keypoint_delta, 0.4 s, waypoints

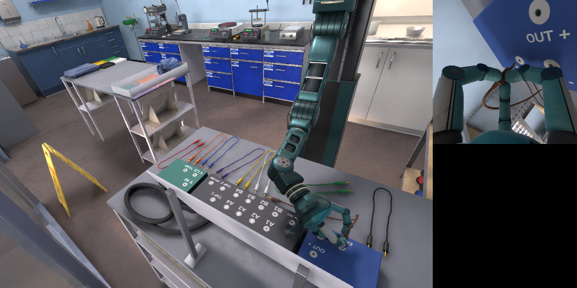R 267 589 306, 66 62 -44, 23 39 89, 9, tips 0 -14 137, 9 5 136, -13 7 137. Base. Camera 1503, -7 60 79, 99 12 0

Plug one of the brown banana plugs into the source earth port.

R503499498496512512492503496t500504497i500500500m504497497 B500500500
